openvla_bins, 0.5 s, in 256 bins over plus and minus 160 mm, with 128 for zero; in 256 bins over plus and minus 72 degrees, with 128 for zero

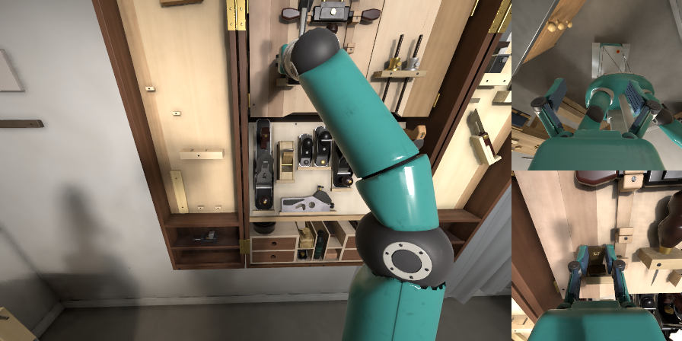R 85 -297 462, -2 -52 85, 100 -1 2, 29. L -392 278 137, 0 91 42, 69 -30 66, 96. Camera 1540, 0 -91 -42

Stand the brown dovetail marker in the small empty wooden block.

128 128 135 128 128 128 61 128 128 128 128 128 128 255
